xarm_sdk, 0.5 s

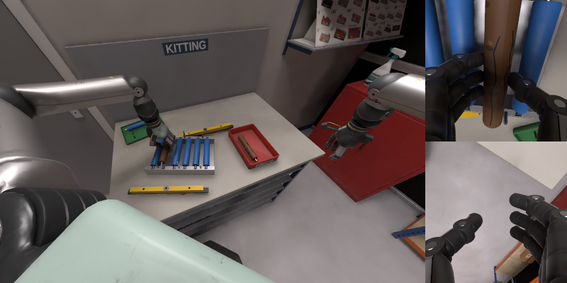R 677 -305 988, 6 -7 -100, 98 -19 8, 32, tips 0 -26 145, 23 24 146, 0 24 146, -23 24 147. L 451 421 941, 3 -7 -100, -39 92 -8, 24, tips 0 22 144, 23 -20 146, 0 -21 146, -23 -20 146. Base. Head 23 48. Camera 128 32 1480, 61 26 -75, 39 -92 0
right.set_servo_cartesian([677.3, -304.8, 988.4, 175.7, 3.5, 78.6])
right.set_gripper_position(219)
right.move_thumb(0.0, -26.0, 145.2)
right.move_index(23.0, 24.2, 146.5)
right.move_middle(0.0, 24.2, 146.2)
right.move_ring(-23.0, 24.2, 146.7)
left.set_servo_cartesian([451.2, 421.1, 940.7, -175.6, -0.2, -157.2])
left.set_gripper_position(165)
left.move_thumb(0.0, 21.6, 143.8)
left.move_index(23.0, -20.5, 146.4)
left.move_middle(0.0, -20.5, 146.1)
left.move_ring(-23.0, -20.4, 146.5)
base.move(0.0, 0.0, 0.0)
head.move(22.8, 47.9)

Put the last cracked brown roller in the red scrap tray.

right.set_servo_cartesian([677.2, -305.0, 988.3, 175.7, 3.4, 78.6])
right.move_thumb(0.0, -25.9, 145.2)
right.move_index(23.0, 24.5, 146.4)
right.move_middle(0.0, 24.5, 146.1)
right.move_ring(-23.0, 24.3, 146.6)
left.set_servo_cartesian([464.1, 399.3, 990.3, -175.5, -0.2, -156.1])
left.set_gripper_position(66)
left.move_thumb(0.0, -9.4, 127.2)
left.move_index(23.0, -0.6, 139.4)
left.move_middle(0.0, -2.8, 140.1)
left.move_ring(-23.0, -0.6, 139.5)
